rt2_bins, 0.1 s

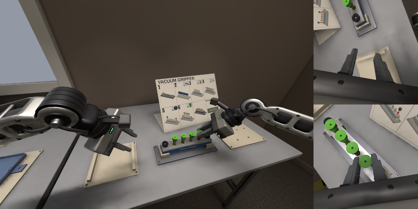R 445 -240 93, 28 56 -78, 90 -43 2, 24. L 376 52 154, 29 -45 -85, -78 40 -48, 36. Base. Camera 128 -9 434, 86 -10 -50, -11 -99 0

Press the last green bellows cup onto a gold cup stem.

0 128 128 130 128 128 128 255 128 128 128 128 128 128 171 128 128 128
